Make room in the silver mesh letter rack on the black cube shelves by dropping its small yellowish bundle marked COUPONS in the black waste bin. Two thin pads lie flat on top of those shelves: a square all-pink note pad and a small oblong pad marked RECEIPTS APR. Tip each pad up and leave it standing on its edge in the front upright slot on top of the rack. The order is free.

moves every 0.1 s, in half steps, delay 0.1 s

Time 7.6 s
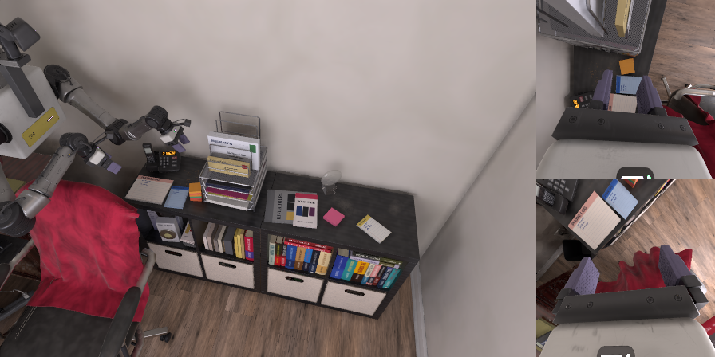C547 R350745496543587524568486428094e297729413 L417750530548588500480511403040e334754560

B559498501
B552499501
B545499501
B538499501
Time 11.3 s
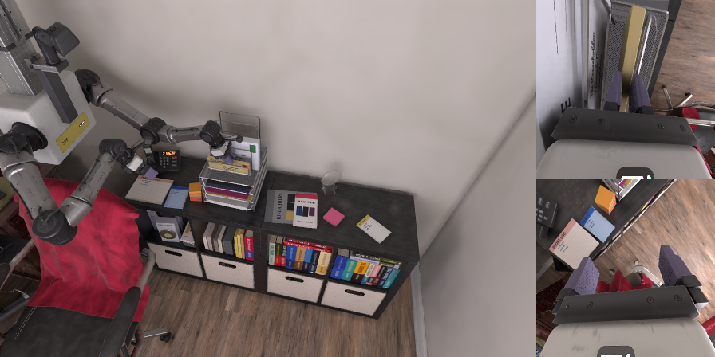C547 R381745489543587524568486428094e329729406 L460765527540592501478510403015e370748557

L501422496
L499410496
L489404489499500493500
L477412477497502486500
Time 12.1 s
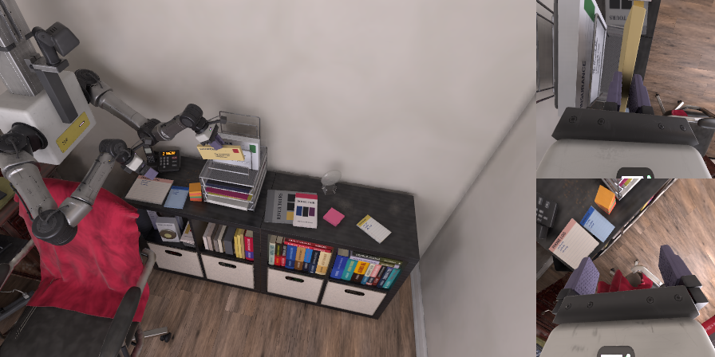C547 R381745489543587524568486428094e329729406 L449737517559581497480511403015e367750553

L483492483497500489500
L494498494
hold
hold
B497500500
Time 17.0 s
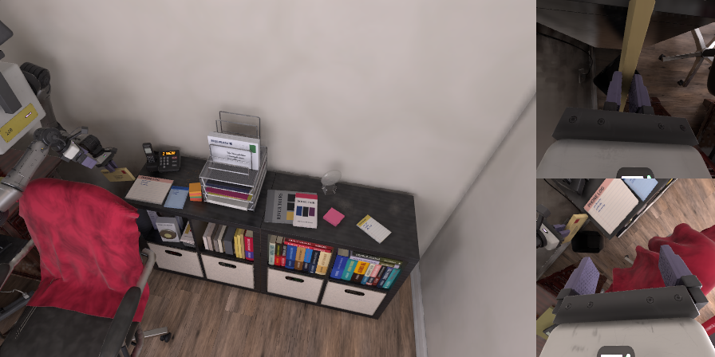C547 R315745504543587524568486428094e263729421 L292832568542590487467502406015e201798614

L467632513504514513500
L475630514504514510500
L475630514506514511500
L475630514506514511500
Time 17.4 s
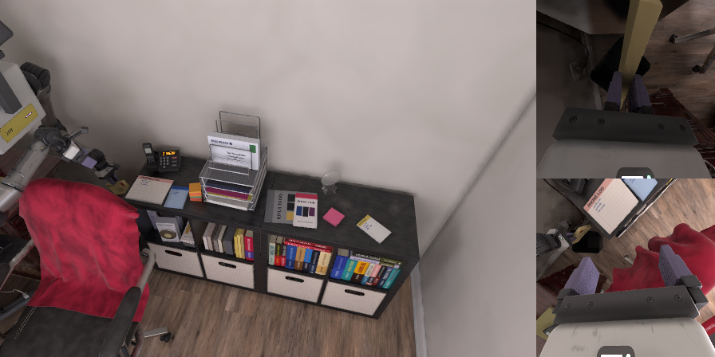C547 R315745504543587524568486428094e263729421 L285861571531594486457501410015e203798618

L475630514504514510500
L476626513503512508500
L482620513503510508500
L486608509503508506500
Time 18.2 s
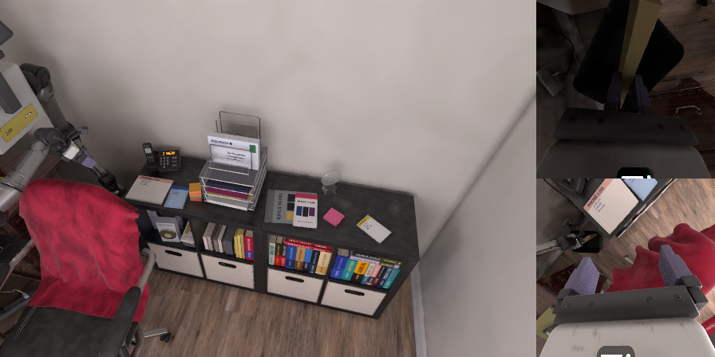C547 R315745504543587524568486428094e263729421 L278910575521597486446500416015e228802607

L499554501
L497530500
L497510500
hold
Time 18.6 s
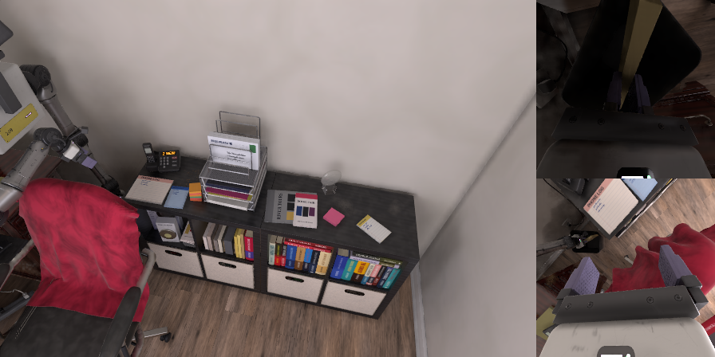C547 R315745504543587524568486428094e263729421 L278920574521597486446500416015e240801599

hold
L486504511
L473508518
L466510523
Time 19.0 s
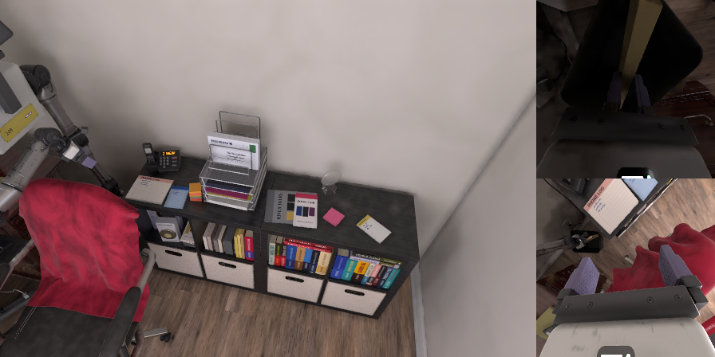C547 R315745504543587524568486428094e263729421 L276921576520597487446500416015e238801600

L473508518
L486504509
hold
hold
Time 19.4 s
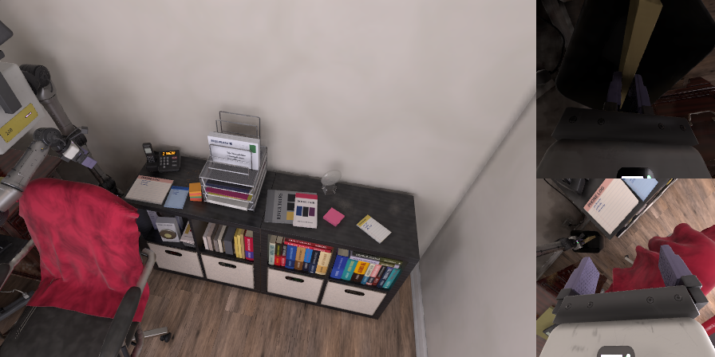C547 R315745504543587524568486428094e263729421 L271922579520597487446500416015e236801602

hold
L500500500500500500525
hold
hold
hold
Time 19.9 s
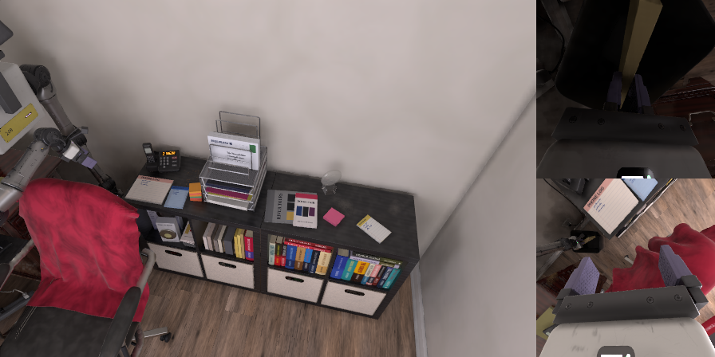C547 R315745504543587524568486428094e263729421 L271922579520597487446500416019e236801601

hold
hold
hold
hold
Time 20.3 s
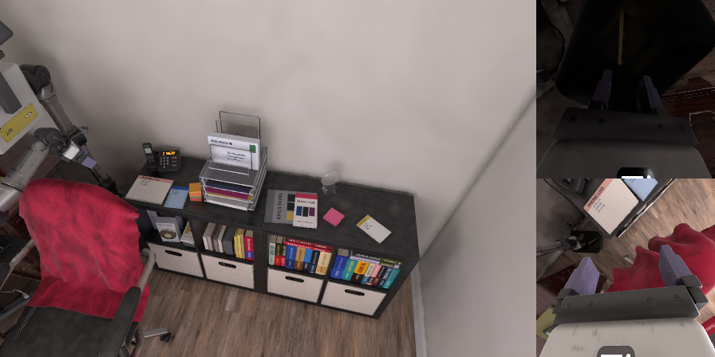C547 R315745504543587524568486428094e263729421 L271922579520597487446500416040e236801601

L501496499
L507478493
L511458489499500499500
L517434483499498496500
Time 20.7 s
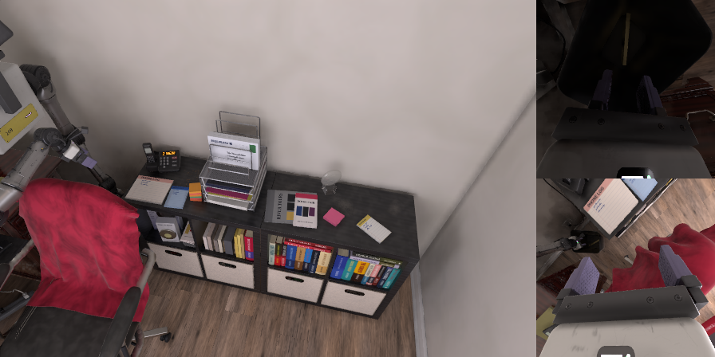C547 R315745504543587524568486428094e263729421 L273917577521597486446500416040e229802606

L523416477499498496500
L530400470497498494500
L534386466497496494500
L534378463497496494500
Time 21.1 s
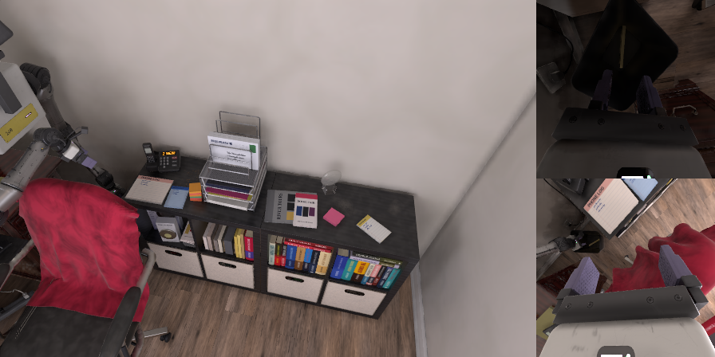C547 R315745504543587524568486428094e263729421 L278896571524596485448500415040e214801613

L534376463497498494500
L535378465496498493500
L538378465496496493500
L541380465497496494500
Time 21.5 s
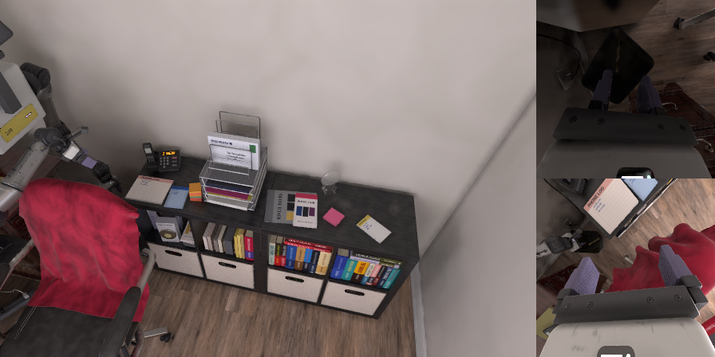C547 R315745504543587524568486428094e263729421 L285870564529594483449500414040e207800614

L547380465497496494500
L557382466497496494500
L564384470497498494500
L572390473496498496500
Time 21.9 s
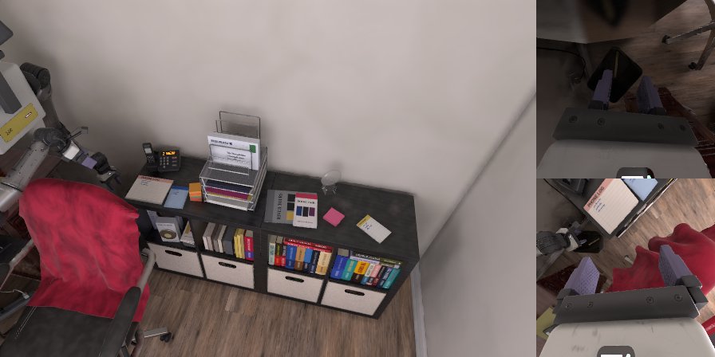C547 R315745504543587524568486428094e263729421 L296845557533593482451501413040e212801609

L579394474497496497500
L586398479499496496500
L592402482499496496500
L593406486499498496500
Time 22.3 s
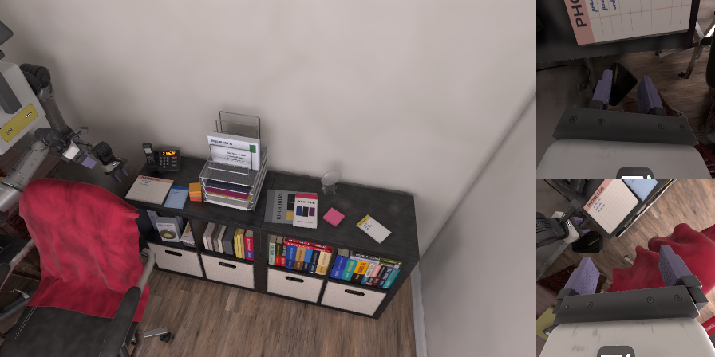C547 R315745504543587524568486428094e263729421 L314823553536592482454500411040e229802600

L595408484499498496500
L595408484499496496500
L595408484499496496500
L595408484499496496500
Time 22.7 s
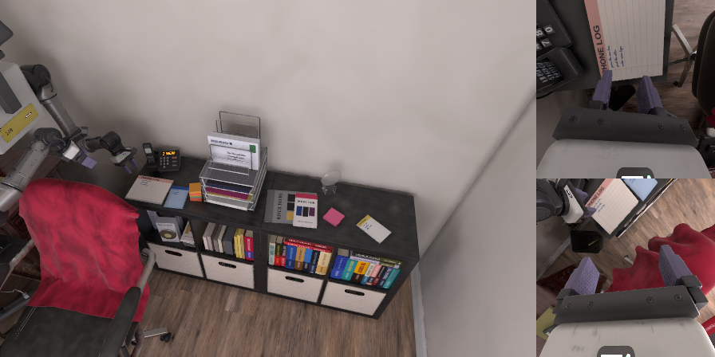C547 R315745504543587524568486428094e263729421 L335803549539590481456501410040e252797592

L593408486499496496500
L593406486496498496500
L593408486496498496500
L592406487499496496500
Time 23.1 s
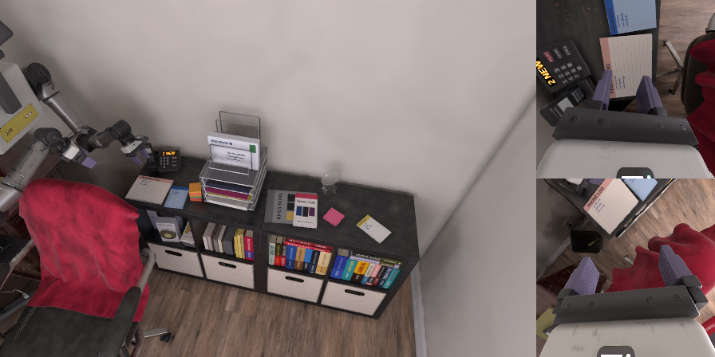C547 R315745504543587524568486428094e263729421 L355783546542589480458500409040e274786585

L589402490499496496500
L585398494499498496500
L582396500499498496500
L576392506500496497500
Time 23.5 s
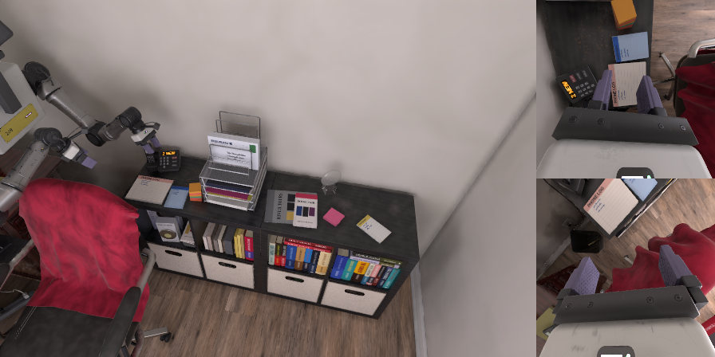C547 R315745504543587524568486428094e263729421 L373762545544588481460500409040e293769581

L569388510500496497500
L565384514
L559384520499498499500
L552382524
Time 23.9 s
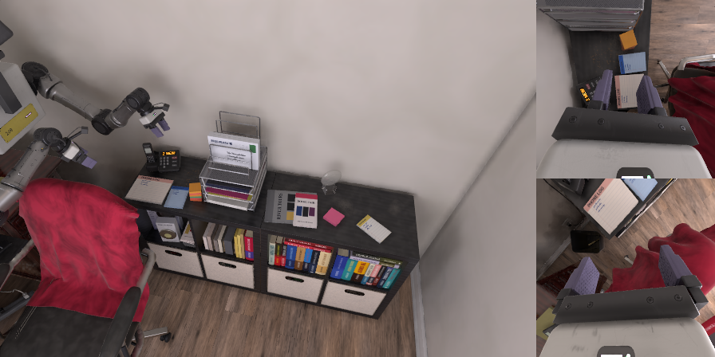C547 R315745504543587524568486428094e263729421 L388737548545587481461500408040e307748580

L547380530499498499500
L544378532
L540380534500498497500
L538384532501496499500
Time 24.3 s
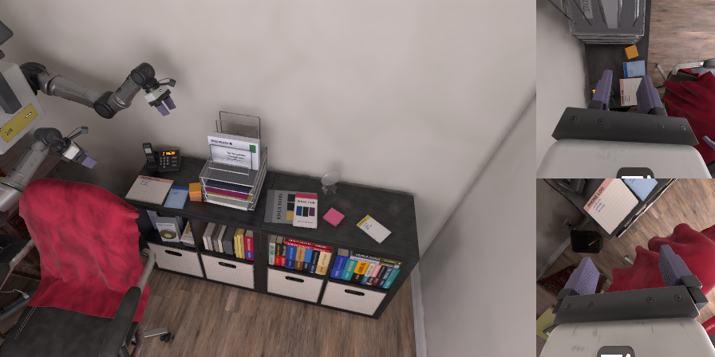C547 R315745504543587524568486428094e263729421 L397711554546587481463500407040e316724582

L534394531
L527412524
L520436517
L513462510
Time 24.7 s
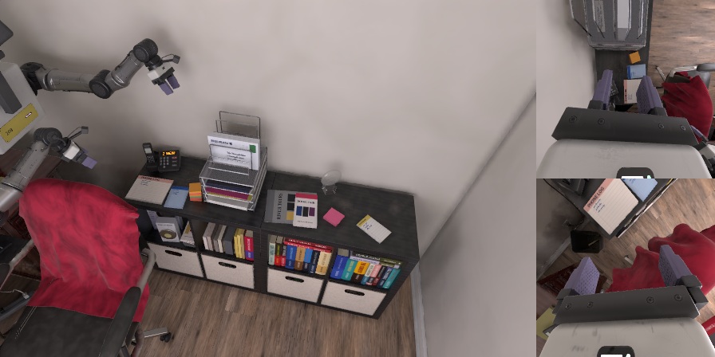C547 R315745504543587524568486428094e263729421 L403692560546587482464500407040e318700585

L504486504
hold
hold
hold
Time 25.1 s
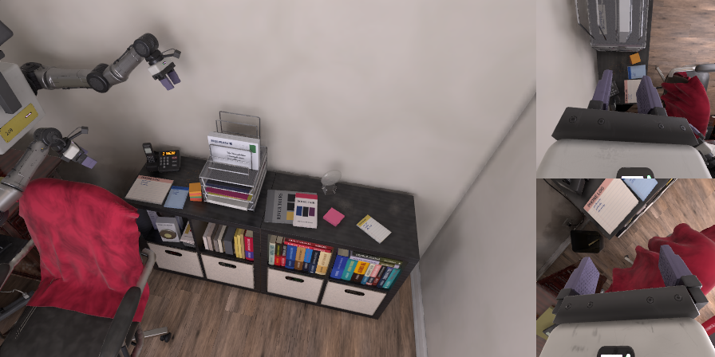C547 R315745504543587524568486428094e263729421 L404691560547587482464501407040e317697586

hold
hold
L501500499
hold
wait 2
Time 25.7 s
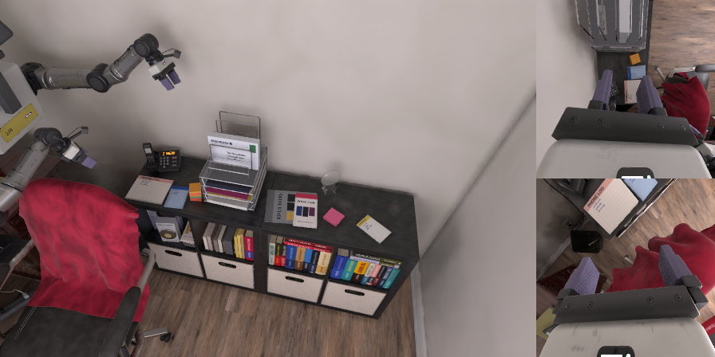C547 R315745504543587524568486428094e263729421 L404691560547587483464501407040e317697585

hold
B503500500
B507500500
L503498500 B513499500
B518499500
B523500499
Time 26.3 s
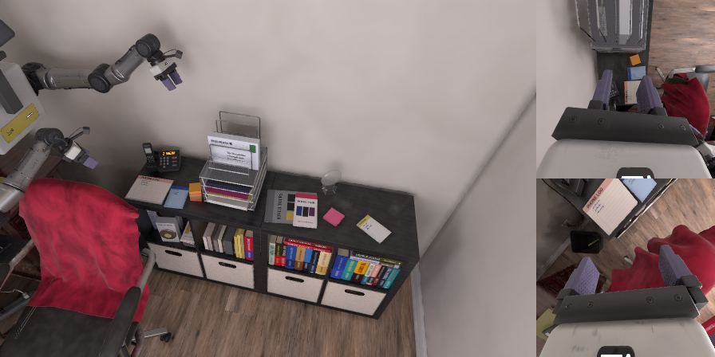C547 R318745503543587524568486428094e268729420 L408691559547587483464501407040e322697584

B527500499
B532499499
B536498500
B541499500
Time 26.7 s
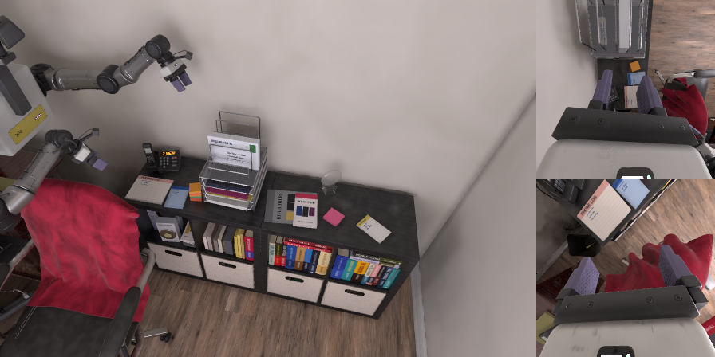C547 R330746500543587524568486428094e280729417 L420691556547587482464501407040e335697581

B545499499
B549499499
B553499499
B557498499
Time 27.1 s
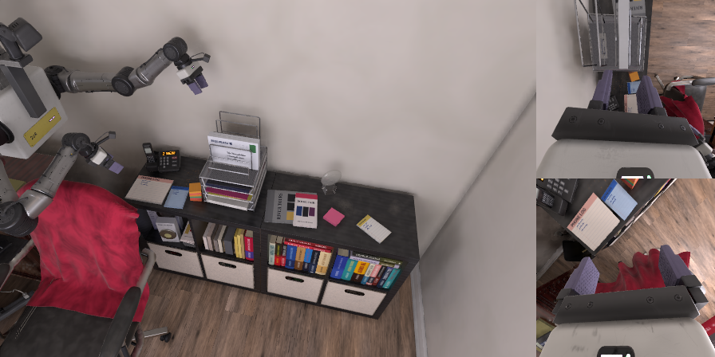C547 R350745496543587524568486428094e300729413 L439691552547587482463501407040e356697576

B560498499
B563499499
B566499499
B568499499
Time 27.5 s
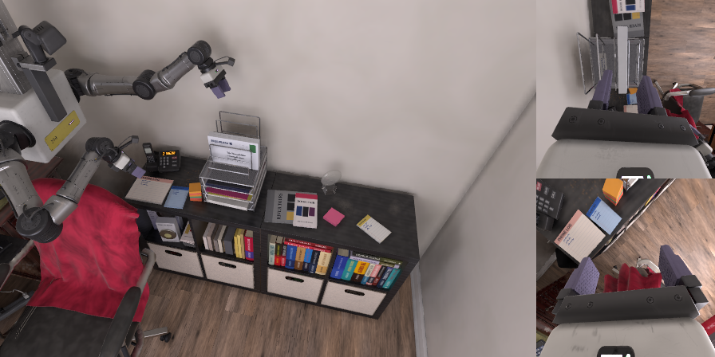C547 R375745490543587524567486427094e326729406 L465691545546587482463501407040e382697570

B570498499
B572498499
B574499498
B575499498
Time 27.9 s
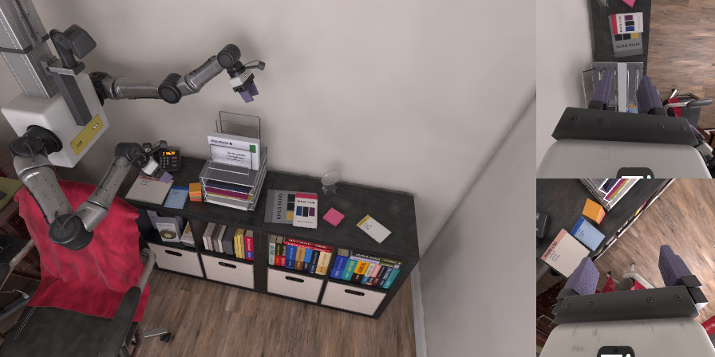C547 R405745482543587524567486427094e356729400 L494691538546587482463501407040e412697563

B575499499
B575499499
B576499499
B576499499
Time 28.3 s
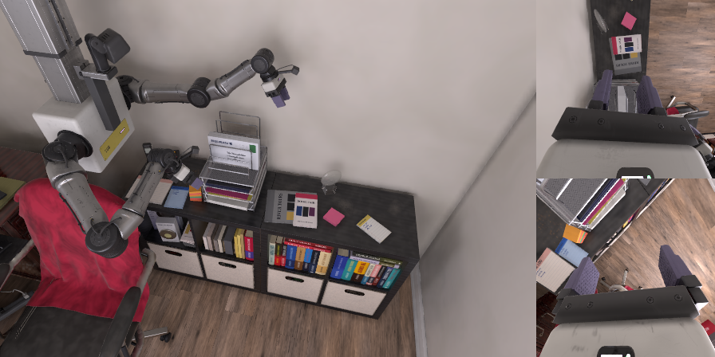C547 R436745475544587523567486427094e387729392 L526690530546587482462501407040e444697556

B575499499
B574499498
B573499498
B572499499
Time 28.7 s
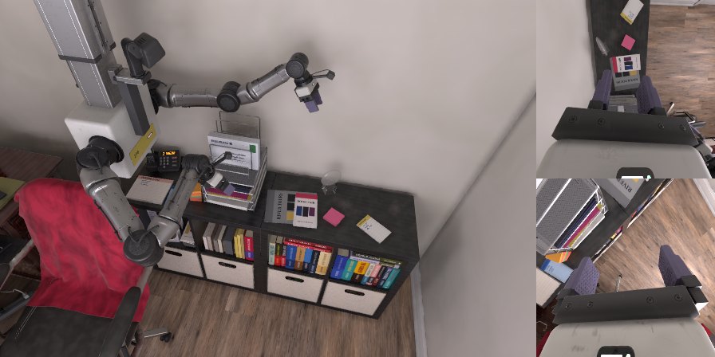C547 R467745468544587523567486427094e418729385 L558691522546587482462501407040e475697548

B569499499
B567500499
B564500499
B562499499
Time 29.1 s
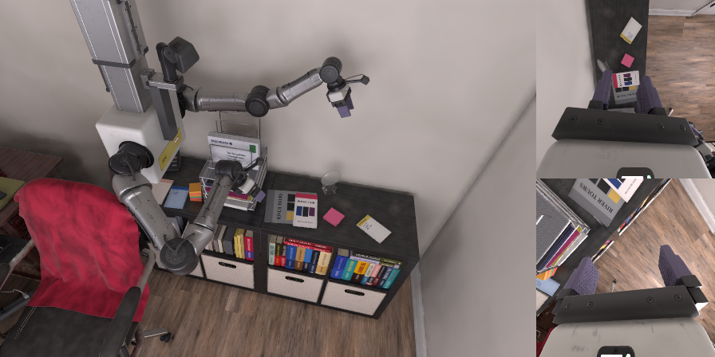C547 R496745461544587523566486426094e446729379 L586691515546587481462501408040e504697541

B558499499
B555500499
B551500499
B548500499
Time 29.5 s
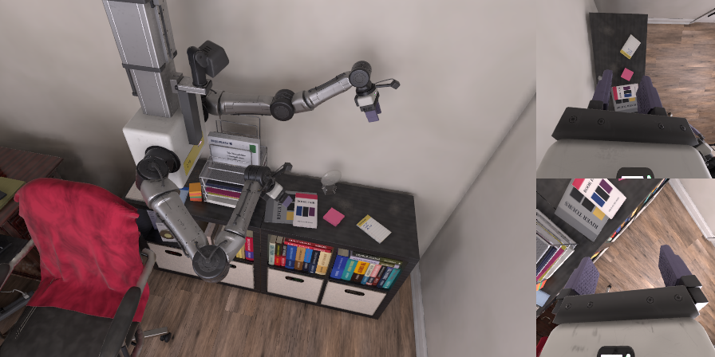C547 R520745455544587523566486426094e468729373 L611690509546587481461501408040e527697536

B544500499
B539500499
B534500500
B529500500
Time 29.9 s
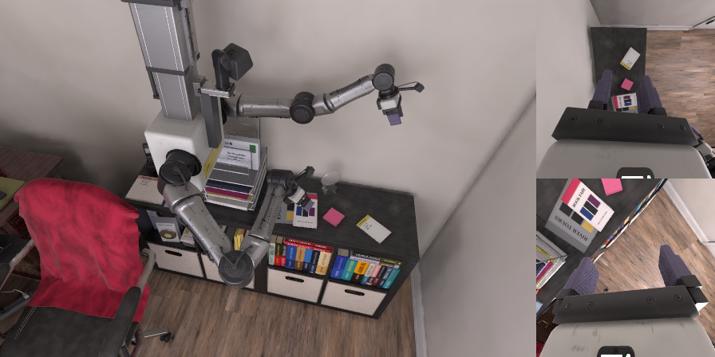C547 R538745451544587523566486426094e485729369 L628690505546587481461501408040e544697532

B525500500
B520500499
B515500499
B510500500
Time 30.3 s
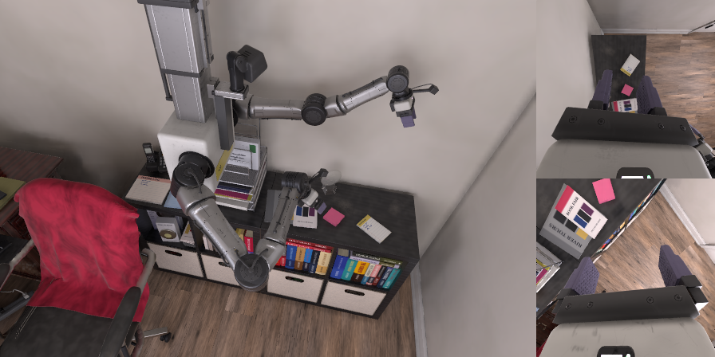C547 R547745449544587523566486426094e494729367 L638690502546587481461501408040e553697530

hold
hold
hold
hold
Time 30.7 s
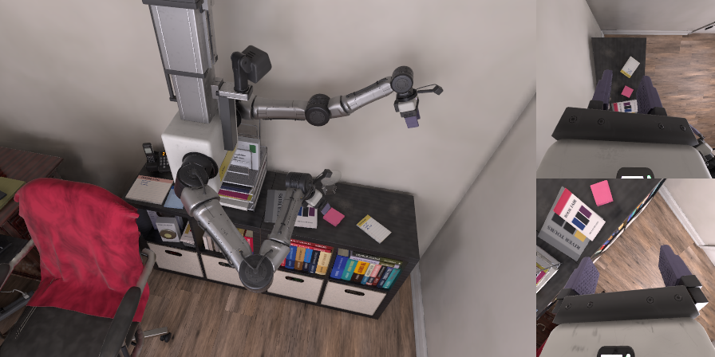C547 R549745448544587523566486426094e495729367 L640690502546587481461501408040e554697530

hold
hold
hold
R509518514504498498496
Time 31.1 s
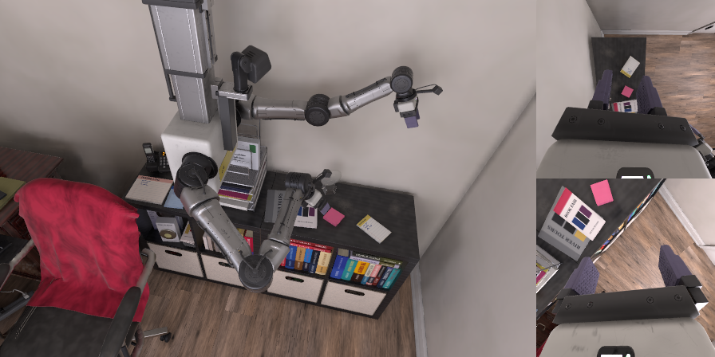C547 R549745448544587523566486426094e495729367 L640690502546587481461501408040e554697530

R519538529508498494500
R530560544513496493500
R537576554517494491506
R543586562519494488500
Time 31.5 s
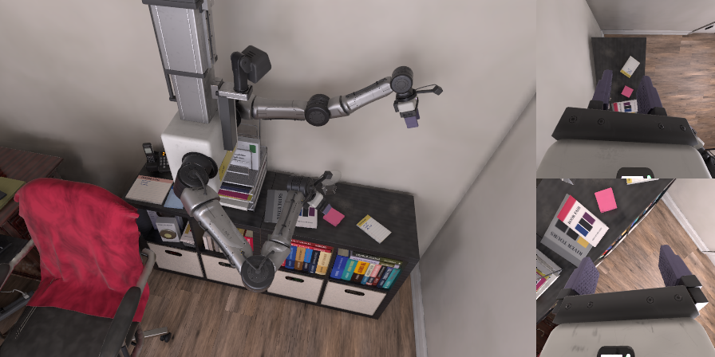C547 R554755455546583530567489427091e496738372 L640690502546587481461501408040e554697530

R546590568521494487500
R546594571521492487500
R546594568519492488500
R547596564519494488500e511540544
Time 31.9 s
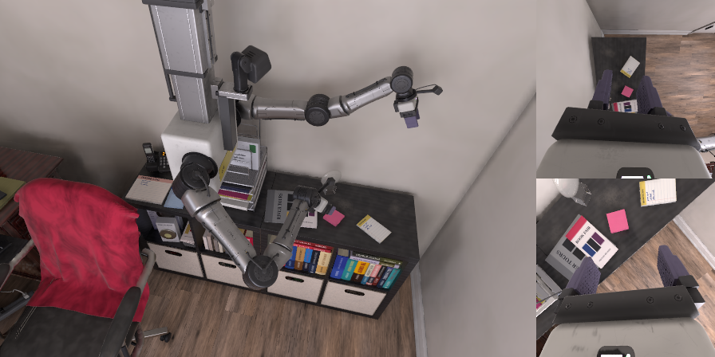C547 R563774470551574544570494429090e497753382 L640690502546587481461501408040e554697530

R547598561519494488500e527508536
R547598558518494487500e538494538
R547598555518494487500e541496550
R545600554519494488500e536510561
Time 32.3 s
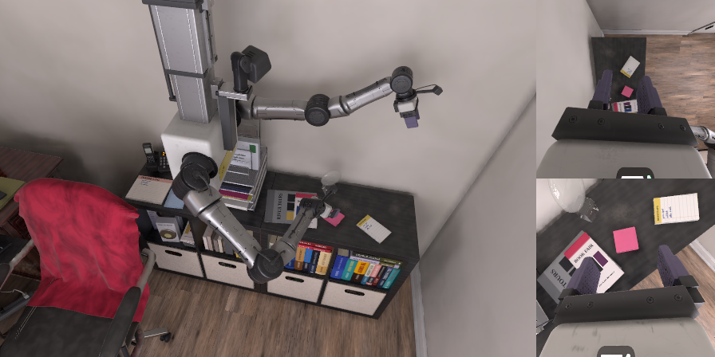C547 R574795483555562556573497432090e505754391 L640690502546587481461501408040e554697530

R545600551518494490500e525530573
R538592544515494490500e518538574
R529582536513496493500
R518566519507498496500
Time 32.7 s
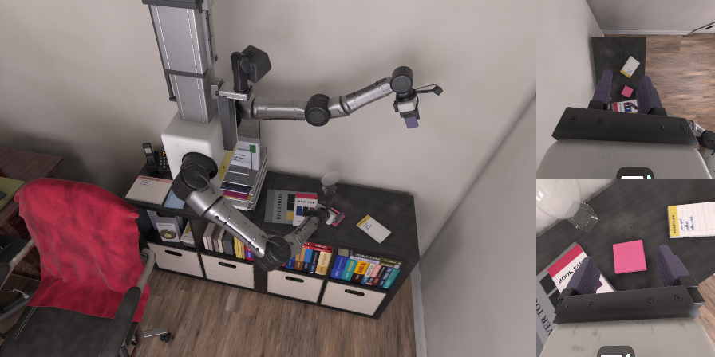C547 R582816493556551565576500435090e509760407 L640690502546587481461501408040e554697530

R507548507
R501526499
hold
hold
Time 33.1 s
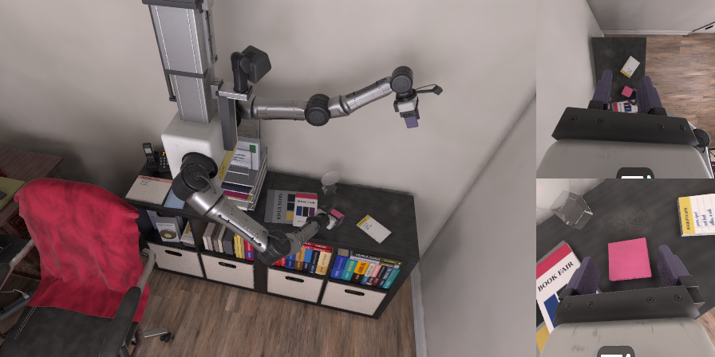C547 R584824495557548567576500435090e508763411 L640690502546587481461501408040e554697530

hold
R496512496
R494524492500502500500
R496526493
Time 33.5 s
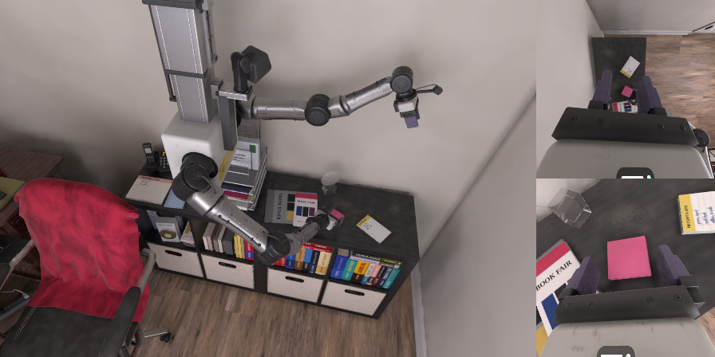C547 R583827494557549566576500435090e507765411 L640690502546587481461501408040e554697530

R499522499
R500522500
R500522500
hold
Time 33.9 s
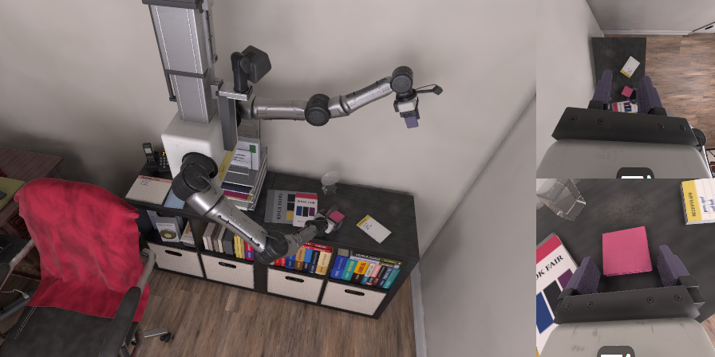C547 R583831494557549566576500435090e506767414 L640690502546587481461501408040e554697530

hold
hold
R500500500500500500460
R500500500500500500460
R500502500500500500460
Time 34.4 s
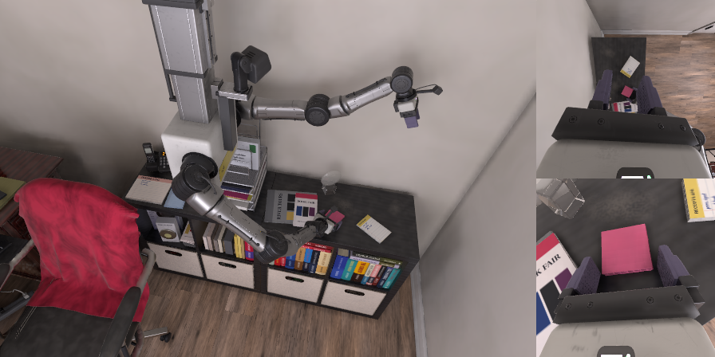C547 R583832494557548566576500435089e506768414 L640690502546587481461501408040e554697530

hold
R500500500500500500460
R500500500500500500490
R500500500500500500490
R500500500500500500490
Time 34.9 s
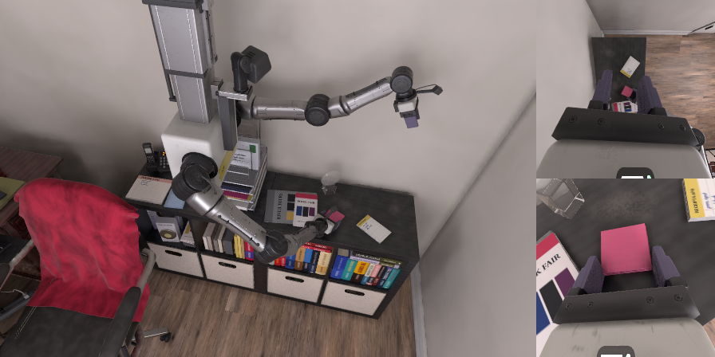C547 R583832494557548566576500435075e506768414 L640690502546587481461501408040e554697530

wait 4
R500474500490498507500
R496448502485496516500
R490424505488504527500
R479414511496516540500e543410472
